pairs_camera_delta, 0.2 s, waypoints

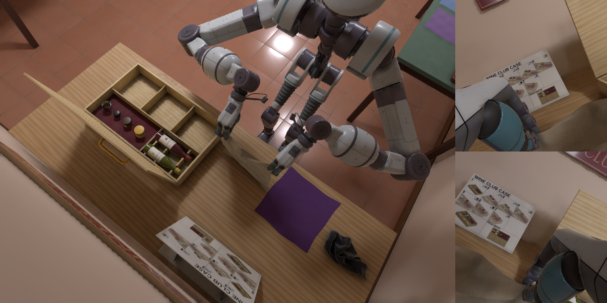R -9 -71 1284, -16 61 78, -58 58 -57, 0, tips 21 45 154, 30 63 155, 5 59 154. L 188 68 1240, -35 47 81, 53 -62 58, 0, tips 20 -46 154, 29 -63 155, 6 -57 153. Base. Camera 2197, 8 -40 -91

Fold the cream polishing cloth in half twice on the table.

R: position x=-9 y=+15 z=+4 rotation rx=+0.9 ry=+0.5 rz=-0.1 thumb thumb_x=+2 thumb_y=+16 thumb_z=-5 index index_x=-1 index_y=-11 index_z=-4 middle middle_x=+0 middle_y=-3 middle_z=-2 | L: position x=-10 y=+14 z=+5 rotation rx=+1.3 ry=+0.6 rz=+0.4 thumb thumb_x=+2 thumb_y=-15 thumb_z=-4 index index_x=+0 index_y=+11 index_z=-4 middle middle_x=+0 middle_y=+0 middle_z=+0 | base forward=+0 left=+0 turn_left=+0.0
